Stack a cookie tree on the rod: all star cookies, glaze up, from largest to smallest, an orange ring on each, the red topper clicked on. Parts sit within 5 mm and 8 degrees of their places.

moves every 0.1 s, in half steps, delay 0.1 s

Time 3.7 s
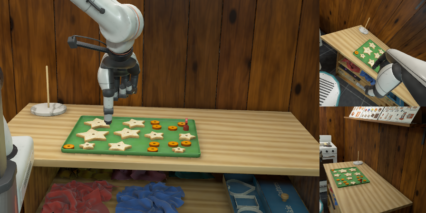C518 R467598537495600498491502600049t521518677i521615678m509562605r486557594l470556584e393477488

R476538600504504500500
R476538600506504499500
R476538600506504499500
R477538602504506500500
R478538601506506501500
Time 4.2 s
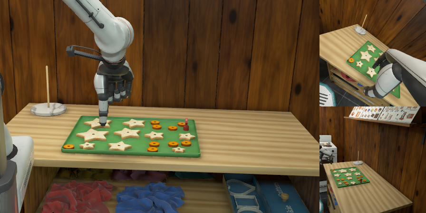C518 R461609565494600498495502600052t521516677i521617678m509562606r486557594l470555585e403477493

R477538599
R476540598506504499500
R477538592504504500500
R479534584504504500500
R483532574506504499500
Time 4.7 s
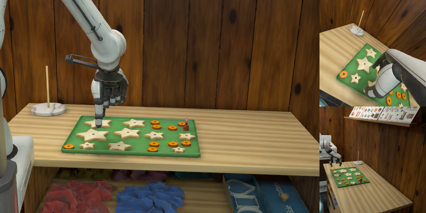C518 R454620591492600497499502600052t521516677i521617678m509562606r486557594l470555585e415481508

R484532569506504501500
R485532563
R488532560504502500500
R491528541
R494518525
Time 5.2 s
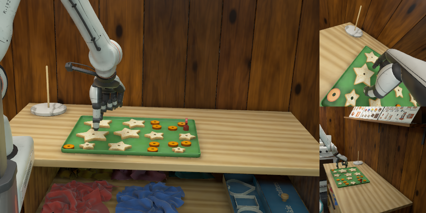C518 R450630609491600498501502600052t521516677i521617678m509562606r486557594l470555585e420487522

R497508511
hold
hold
hold
hold
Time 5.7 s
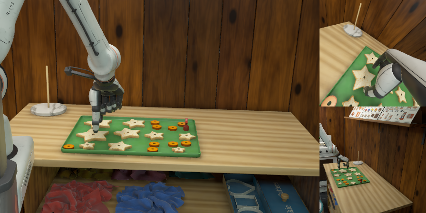C518 R449633613492600500502500600052t521516677i521617678m509562606r486557594l470555585e421489525

hold
hold
hold
R499496498
hold
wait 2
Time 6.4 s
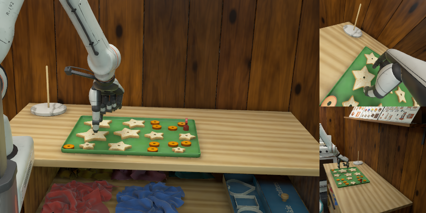C518 R449632613492600500502500600052t521516677i521617678m509562606r486557594l470555585e421489525

R499502498
R499506498
R498508497
R496508498
R496510498
R497510499
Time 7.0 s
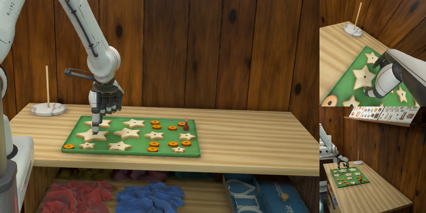C518 R449634612492600500502500600052t521516677i521617678m509562606r486557594l470555585e422489526

R497510499
R497508499
R496508498
R498510497
R499510498
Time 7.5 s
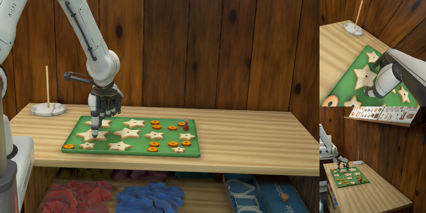C518 R449637613492600500502500600052t521516677i521617678m509562606r486557594l470555585e423491527

R499510498
R497510499
R499510498
R499510498
R499510498
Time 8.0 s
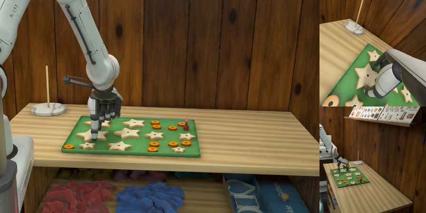C518 R448640612492600500502500600052t521516677i521617678m509562606r486557594l470555585e424492529

R500510500
R499498498
hold
hold
hold
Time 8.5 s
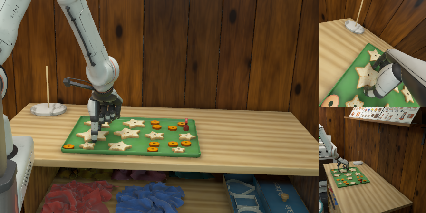C518 R448642612492600500502500600053t521516677i521617678m509562606r486557594l470555585e424493530

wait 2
R500500500t500501500
R500502500t500507500i500494500
R500504500t500513500i500489500
R499506498i500488500
R499506498t501501500i501499500
Rt501503499i501497499m500500497r500500497l501500498
Rt501507499i501493499m500499495r500500496l501501496
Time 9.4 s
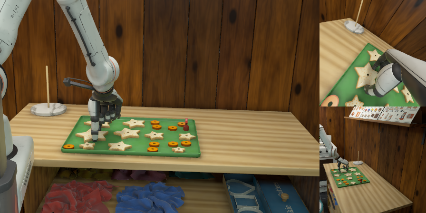C518 R448642613492600500502500600044t521521677i521611678m509562606r486557594l470555585e425493530

Rr500500496
Rt501511499i501490499m500500495r500500496l501501496
Ri501490499m500500495r500500496l501501497
R499504498t501512499r500501496l501501497
R499498498m500500496r500501496l500501497
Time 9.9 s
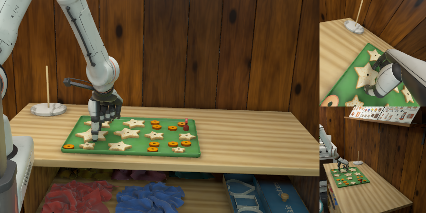C518 R448642612492600500502500600043t521522676i521610678m509561597r486557587l470557578e425493530

R499492498i501490499m501500496r500501496l500500497
R499478498m501500496r500501496l500501497
R498468501m500501496r499501496l500501497
R494466509
R488470522m500502498r499502498l500501498
